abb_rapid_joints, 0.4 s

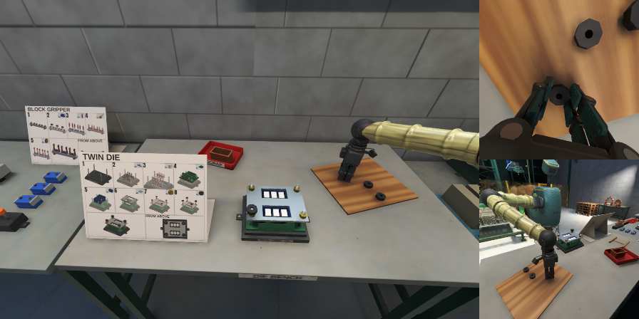R joints 106 55 56 83 -78 -71 -42, 820 -483 33, 0 0 -100, -91 42 0, 31. Torso joints 638. Base. Camera 137 -2 660, 79 -1 -62, -1 -100 0
MoveAbsJ [105.7,55.1,56.4,83.2,-78.1,-70.8,-41.9], vmax, fine, tool0;
g_MoveTo 30.6;
Set_torso [638.5];
Set_base [0.0,0.0,0.0];

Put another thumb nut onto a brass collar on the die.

MoveAbsJ [107.3,55.3,56.2,83.8,-77.7,-71.9,-41.7], vmax, fine, tool0;
g_MoveTo 19.7;
